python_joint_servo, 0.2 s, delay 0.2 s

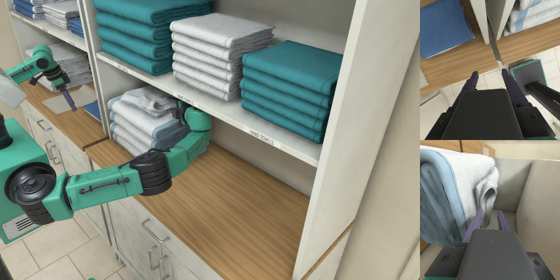R joints 100 35 -113 66 8 48 -5, 609 12 257, 22 95 -23, 5 22 97, 34. L joints 101 97 -76 117 99 -98 7, 398 412 184, 24 -7 -97, -26 -97 1, 55. Torso joints 680. Camera -37 -865 810, 58 60 -55, 72 -69 0
right.servo_j([1.746, 0.616, -1.978, 1.155, 0.145, 0.835, -0.088])
right.gripper.move(0.034)
left.servo_j([1.771, 1.687, -1.329, 2.043, 1.733, -1.714, 0.121])
left.gripper.move(0.055)
torso.move(0.680)

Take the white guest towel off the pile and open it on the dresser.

right.servo_j([1.743, 0.624, -1.972, 1.173, 0.145, 0.810, -0.090])
